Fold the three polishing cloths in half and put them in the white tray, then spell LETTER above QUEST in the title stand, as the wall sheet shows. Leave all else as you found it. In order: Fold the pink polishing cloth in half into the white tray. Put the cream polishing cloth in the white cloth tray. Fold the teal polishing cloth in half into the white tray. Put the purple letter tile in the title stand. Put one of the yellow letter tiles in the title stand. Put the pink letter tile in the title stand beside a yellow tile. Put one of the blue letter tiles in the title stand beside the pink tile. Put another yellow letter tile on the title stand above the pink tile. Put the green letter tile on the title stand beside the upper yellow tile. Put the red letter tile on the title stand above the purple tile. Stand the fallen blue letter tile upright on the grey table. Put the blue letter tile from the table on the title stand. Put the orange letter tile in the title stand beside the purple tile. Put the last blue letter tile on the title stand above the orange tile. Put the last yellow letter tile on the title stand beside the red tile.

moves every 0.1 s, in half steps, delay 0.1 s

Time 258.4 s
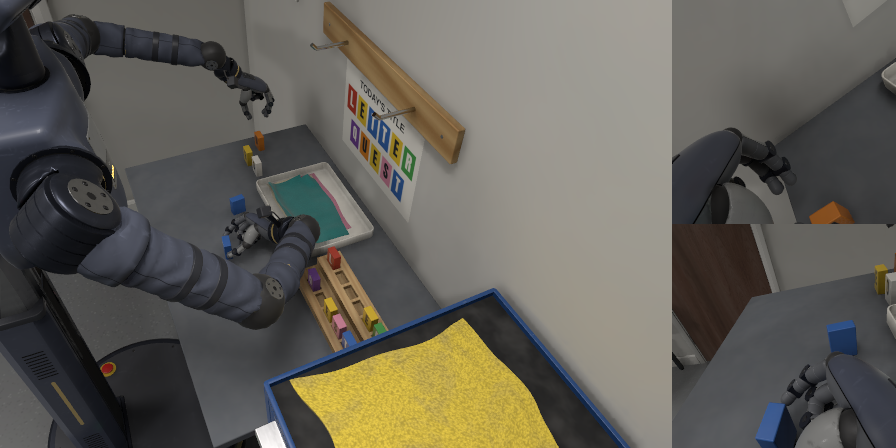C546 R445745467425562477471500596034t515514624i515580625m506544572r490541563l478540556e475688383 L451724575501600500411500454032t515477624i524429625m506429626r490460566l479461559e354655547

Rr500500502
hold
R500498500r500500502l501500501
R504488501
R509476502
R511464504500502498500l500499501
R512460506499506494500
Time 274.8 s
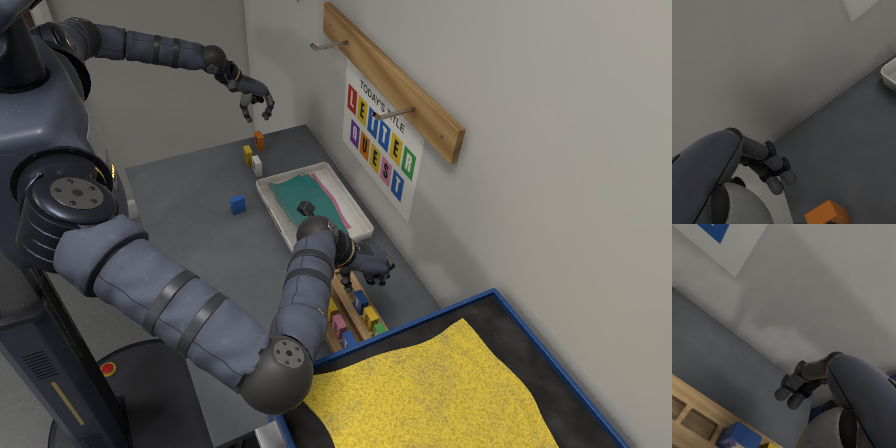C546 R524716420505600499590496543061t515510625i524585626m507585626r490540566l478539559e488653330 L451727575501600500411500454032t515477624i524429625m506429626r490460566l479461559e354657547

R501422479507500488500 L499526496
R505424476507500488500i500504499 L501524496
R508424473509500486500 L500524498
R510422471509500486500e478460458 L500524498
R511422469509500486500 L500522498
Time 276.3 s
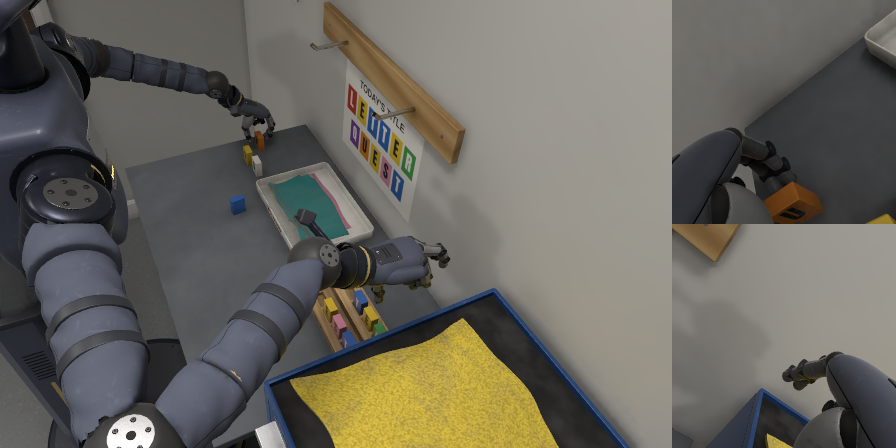C546 R538671385538591518582458539096t515488623i524606624m507606626r490540566l478539559e460630297 L451745574501600500411500454032t515477624i524429625m506429626r490460566l479461559e358667543

L500500500
R500500500
hold
Lt500499500i500501500m500502500
Lt500495500i500505500m500506500
Li500505500
Lt500495500i500506500m500506500
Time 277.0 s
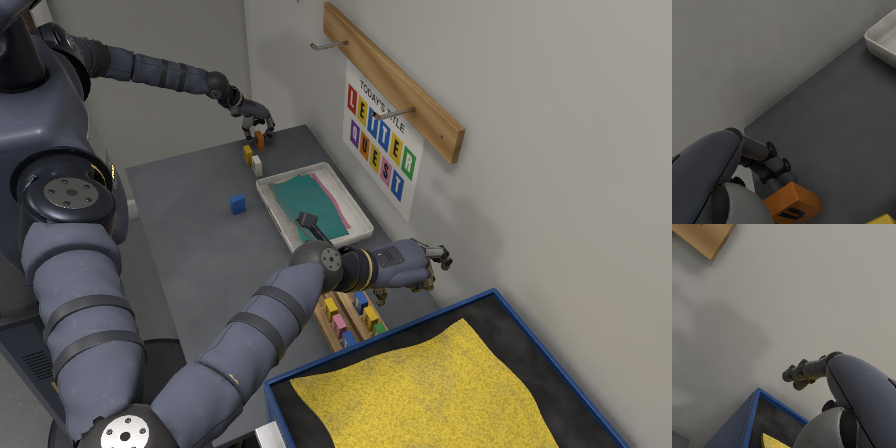C546 R538671384538591518582458539096t515488623i524606624m507606626r490540566l478539559e459630297 L451745574501600500411500454027t515474624i524432626m506433626r490460566l479461559e358667543

Lt500496500i500506500m500506500
Lt500496500i500506500m500506500
Lt500496500i500506500m500506500
Lt500501500i500506500m500501500
Lt500495499i499502499m500503499
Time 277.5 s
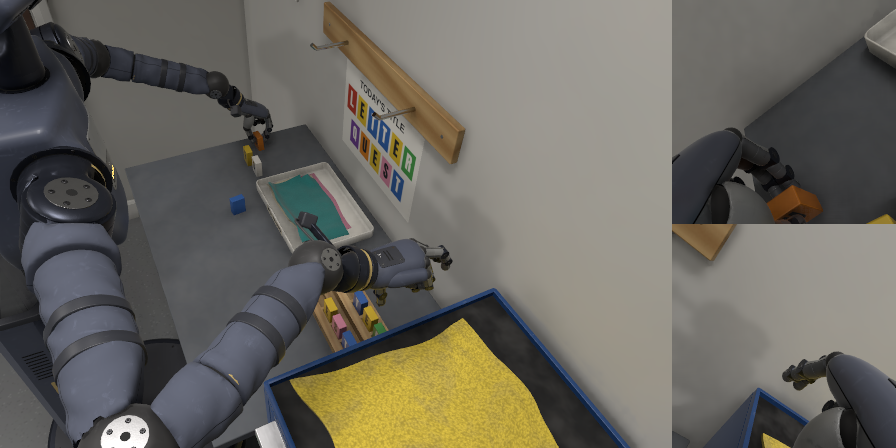C546 R538671384538591518582458539096t515488623i524606624m507606626r490540566l478539559e459630297 L451745574501600500411500454016t515470625i524440626m507440626r490460566l479461559e358667543

Lt501489497i499503498m500505497r500499498l500500498
Lt502483495i499505498m499507497r500500497
Li499506498m499507497r500500497l501500497
Li499508498m499508497r500500497
Lr500500497l501499497
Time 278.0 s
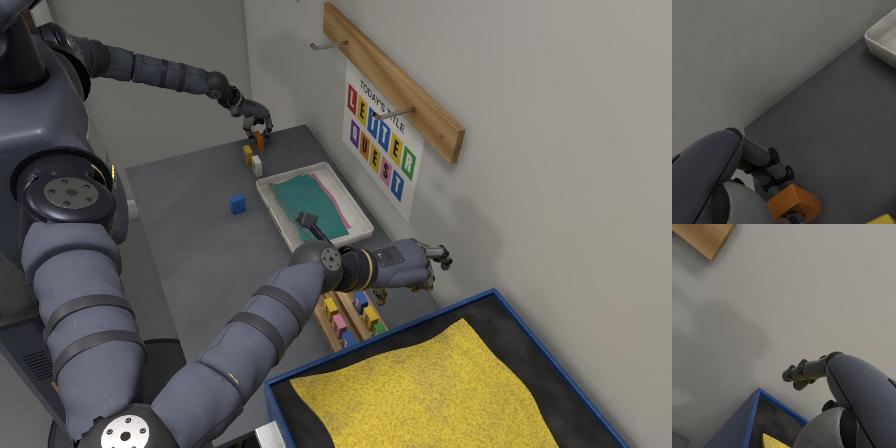C546 R538671384538591518582458539096t515488623i524606624m507606626r490540566l478539559e459630297 L451745574501600500411500454013t515468624i524440626m506440626r490460563l479461557e358667543

Lt501486496r500500497
hold
Lr500500497l500500498
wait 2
Lr499499498l500499498
hold
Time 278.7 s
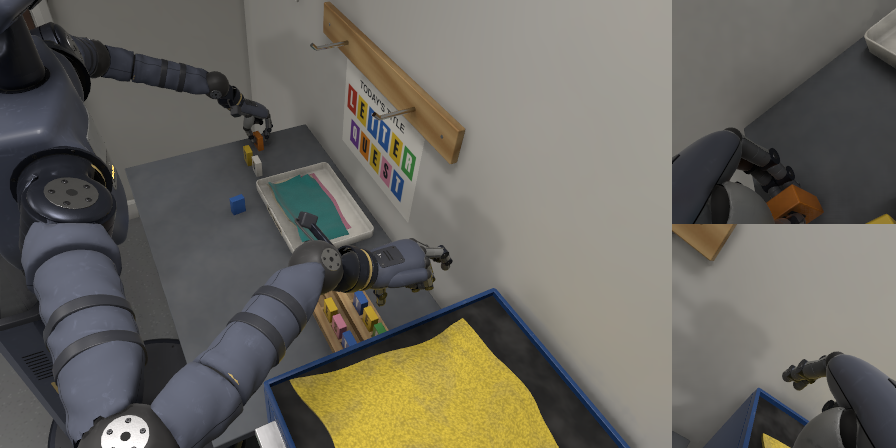C546 R538671384538591518582458539096t515488623i524606624m507606626r490540566l478539559e459630297 L451745574501600500411500454013t515469624i524440626m506441626r490460557l479460552e358667543

hold
Lr500498499l500499499
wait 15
L500494500
L500488500
L500484500
L500480498
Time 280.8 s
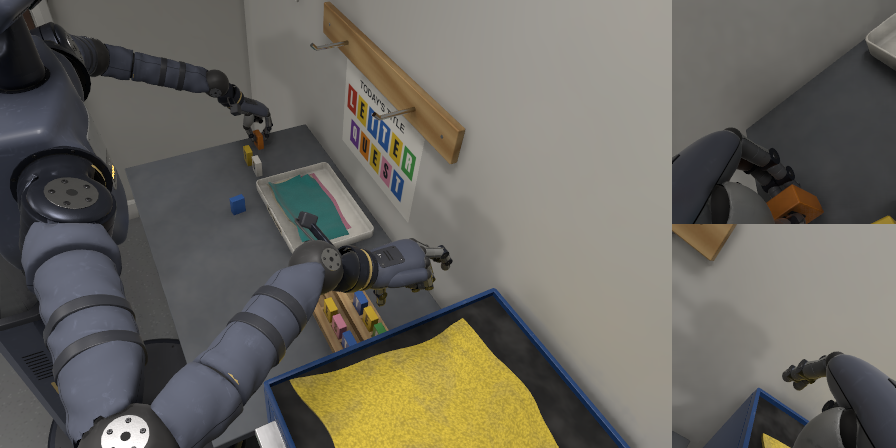C546 R538671384538591518582458539096t515488623i524606624m507606626r490540566l478539559e459630297 L451743574501600500411500454013t515469624i524440626m506441626r490458556l478458551e357667543

L500470498
L497458497
L493444481
L490440459
L495450444
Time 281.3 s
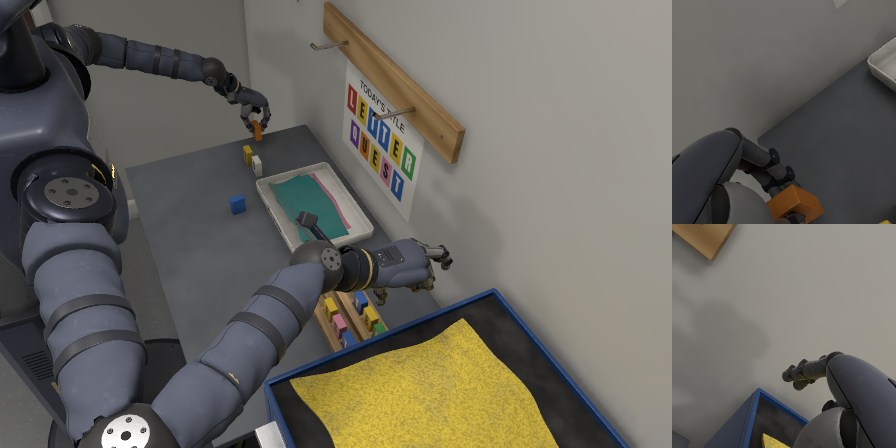C546 R538671385538591518582458539096t515488623i524606624m507606626r490540566l478539559e459630297 L451732571501600500411501454013t515469624i524440626m506441626r490458556l478458551e354661545

L500468430500502500500
L507482424
L512490421498502500500
L513496415
L512496413
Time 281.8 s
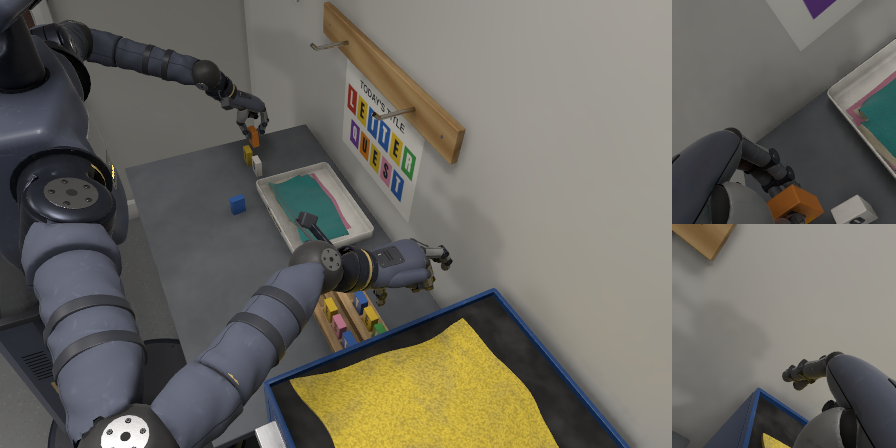C546 R538671384538591518582458539096t515488623i524606624m507606626r490540566l478539559e459630297 L452725550501600500411501455013t515469624i524440626m506441626r490458556l478458551e351658546

L515494414
L519494413500502500500
L519496415
L520496417499502502500
L520496417e538546479
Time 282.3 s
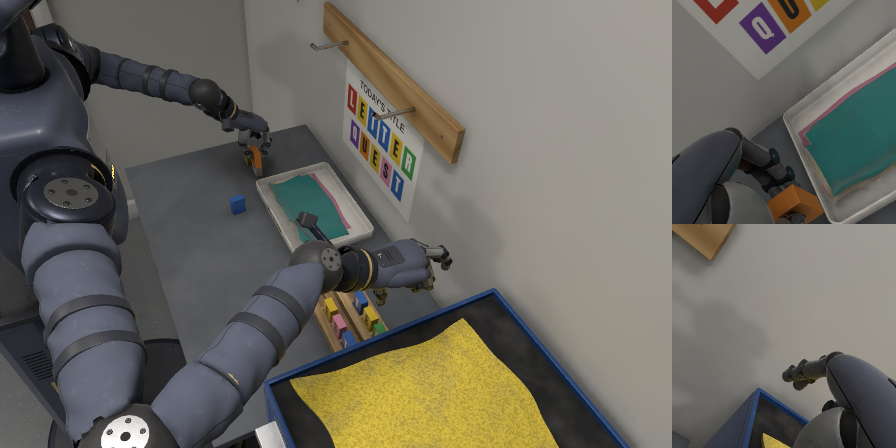C546 R538671384538591518582458539096t515488623i524606624m507606626r490540566l478539559e459630297 L456724526501600500410500455013t515469624i524440626m506441626r490458556l478458551e356670541

L517498416500502500500
L517500414
L517500414
L517496416500502500500t500486496i498508497
L520494417
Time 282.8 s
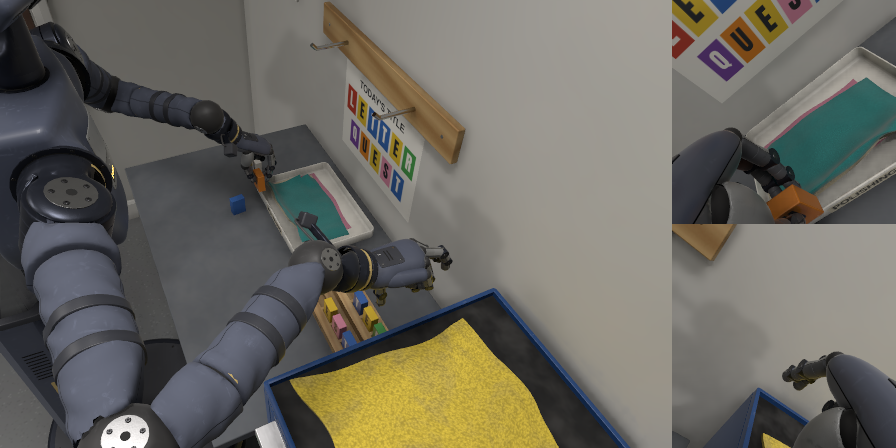C546 R538671384538591518582458539096t515488623i524606624m507606626r490540566l478539559e459630297 L461723503500600499410500456013t515469624i524440626m506441626r490458556l478458551e367684532

L525494422
L532496425
L536500426498502500500e565530454
L538502427e565524454
L538502427500502500500e562522449
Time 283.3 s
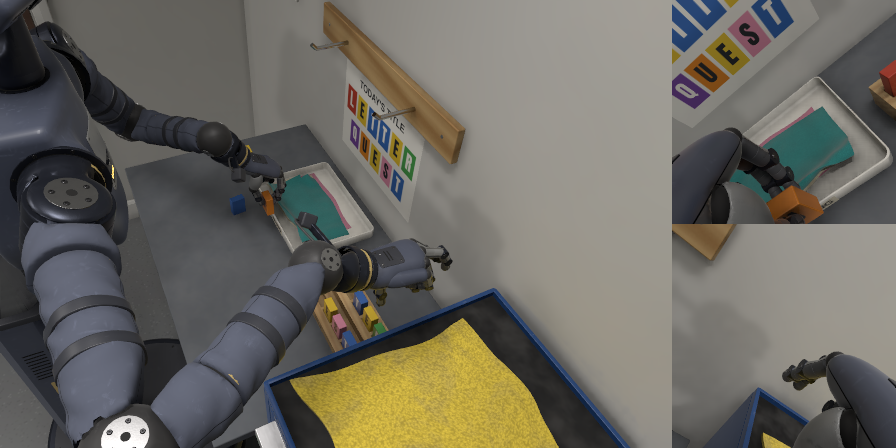C546 R538671384538591518582458539096t515488623i524606624m507606626r490540566l478539559e459630297 L470722481500600499409500458013t514469624i523441625m506441626r490458556l478458551e383696519

L538502425e559518443
L538502425e556514442
L540502427e556510442
L542502426500502500500
L545500428
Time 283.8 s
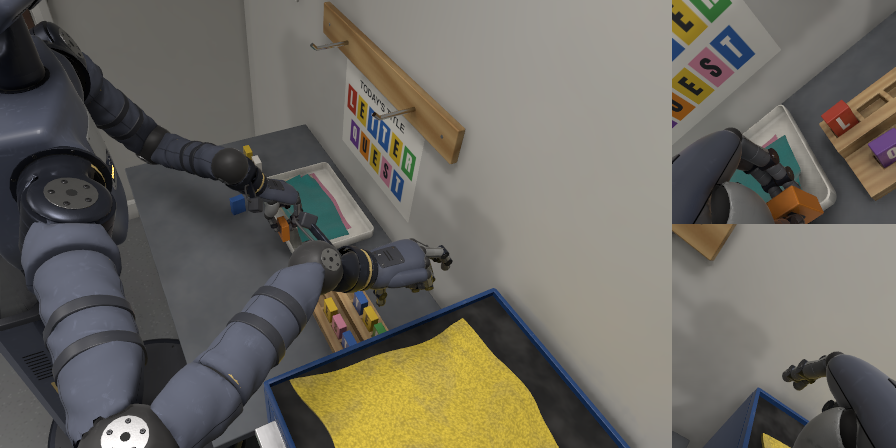C546 R538671384538591518582458539096t515488623i524606624m507606626r490540566l478539559e459630297 L482723458500600499409500459013t514469624i523441625m506441626r490458556l478458551e403700500

L542500426
L542498424498502500500
L545500428e548488443
L549504435e556476458
L552512441e561466471
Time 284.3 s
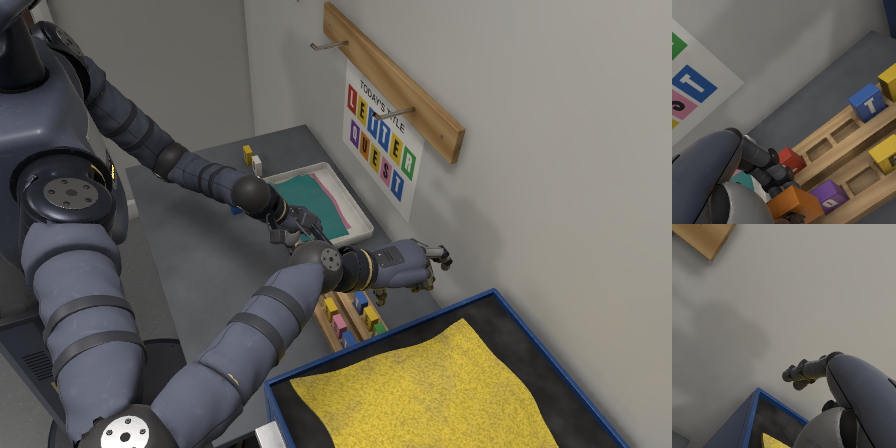C546 R538671384538591518582458539096t515488623i524606624m507606626r490540566l478539559e459630297 L493723440499600499408499460013t514469624i523441625m506441626r490458556l478458551e414699486

L552522449e561460480
L535542467e544468494
L519558483e524478507
L505556495e515486511
L500540498e511490512
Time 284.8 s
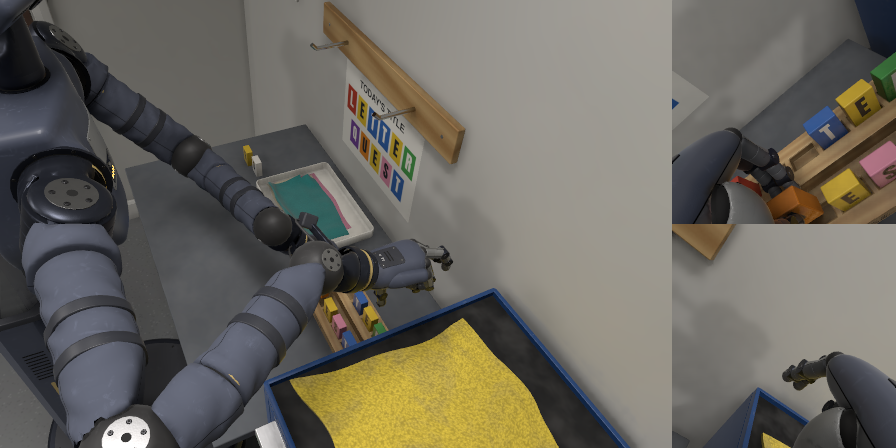C546 R539671384538591518582458539096t515488623i524606624m507606626r490540566l478539559e459630297 L503734430499600499408499460013t514469624i523441625m506441626r490458556l478458551e427690482

L498522500e506494507
L500506500
hold
hold
hold
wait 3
